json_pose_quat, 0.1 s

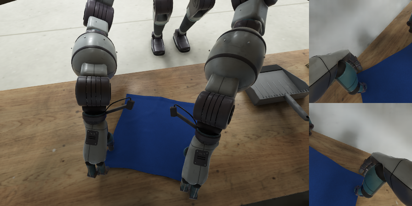R 913 -450 30, 0 0 -100, 93 -36 0, 50, tips 21 23 153, 30 93 154, 6 93 155. L 1011 -192 30, -1 0 -100, -93 36 1, 49, tips 22 -23 153, 30 -93 154, 6 -93 154. Camera 1098 -311 607, -55 9 -83, 18 98 -1
{"right": {"position": [0.913, -0.450, 0.030], "rotation": [0.001, -0.824, -0.567, 0.001], "gripper": 0.050, "thumb": [0.021, 0.023, 0.153], "index": [0.030, 0.093, 0.154], "middle": [0.006, 0.093, 0.155]}, "left": {"position": [1.011, -0.192, 0.030], "rotation": [0.004, 0.567, -0.824, -0.003], "gripper": 0.049, "thumb": [0.022, -0.023, 0.153], "index": [0.030, -0.093, 0.154], "middle": [0.006, -0.093, 0.154]}}

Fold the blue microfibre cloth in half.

{"right": {"position": [0.919, -0.450, 0.019], "rotation": [-0.002, -0.824, -0.567, -0.002], "thumb": [0.022, 0.023, 0.153]}, "left": {"position": [1.017, -0.196, 0.019], "rotation": [0.003, 0.566, -0.824, 0.002]}}
